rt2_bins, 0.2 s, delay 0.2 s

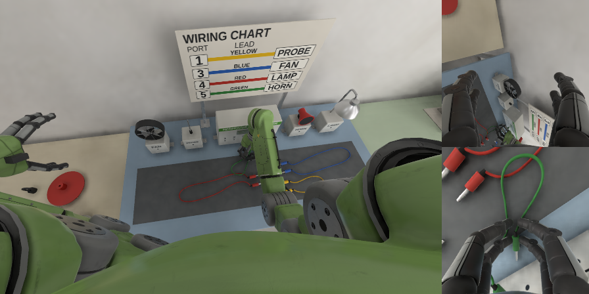R 411 -189 19, -11 8 -99, 58 81 0, 5, tips 19 -10 147, 18 11 146, -18 13 148, -18 -13 147. L 396 439 348, 70 -11 -71, 69 -15 71, 126, tips 18 74 147, 18 -74 147, -18 -74 147, -18 74 147. Base. Head -9 63. Camera 94 -8 774, 45 -7 -89, -15 -99 0

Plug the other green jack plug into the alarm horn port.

0 125 127 138 124 122 136 243 128 128 128 128 128 128 128 128 128 128 128 128 128 128 128 128 128 128 0 128 128 128 128 128 128 128 128 128 128 128 128 128 128 128 128 128
